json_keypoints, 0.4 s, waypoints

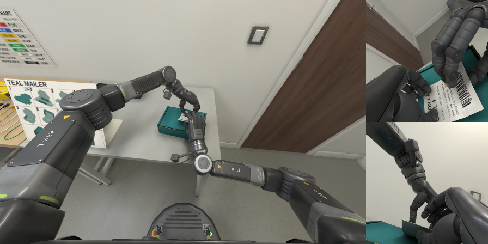R 488 -13 957, 87 29 -40, 45 -15 88, 21, tips 15 28 124, 21 64 125, 4 64 125, -13 64 122, -27 67 109. L 562 -26 932, 1 0 -100, 4 100 0, 31, tips 15 -26 123, 21 -72 125, 4 -74 125, -13 -75 122, -27 -77 110. Base. Camera 92 0 1382, 67 1 -75, 1 -100 0
{"right": {"points": [383.8, -48.2, 1004.6, 479.0, -10.0, 939.1, 497.3, -15.9, 974.9], "thumb": [14.9, 28.3, 124.3], "index": [20.6, 64.0, 124.9], "middle": [4.2, 63.7, 125.0], "ring": [-12.5, 64.3, 121.5], "little": [-27.3, 67.0, 109.2]}, "left": {"points": [561.0, -25.7, 1052.0, 562.8, -0.2, 931.9, 560.6, -51.6, 932.0], "thumb": [15.4, -26.4, 123.2], "index": [20.6, -71.9, 124.8], "middle": [4.0, -73.8, 124.7], "ring": [-12.5, -75.5, 122.0], "little": [-27.1, -76.7, 109.6]}, "base": [0.0, 0.0, 0.000]}

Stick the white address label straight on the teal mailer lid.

{"right": {"points": [377.9, -46.2, 1004.6, 473.1, -8.1, 939.1, 491.4, -14.0, 974.9], "thumb": [14.8, 28.3, 124.3], "index": [20.5, 63.5, 124.9], "middle": [4.3, 63.6, 124.8], "ring": [-12.5, 64.3, 121.6], "little": [-27.4, 67.1, 109.2]}, "left": {"points": [561.1, -25.1, 1048.5, 562.7, 1.7, 928.6, 560.5, -51.2, 928.4], "thumb": [15.5, -24.2, 123.6], "index": [21.1, -72.0, 124.9], "middle": [4.0, -73.4, 124.7], "ring": [-12.5, -75.3, 122.0], "little": [-27.1, -76.5, 109.6]}, "base": [0.0, 0.1, 0.000]}
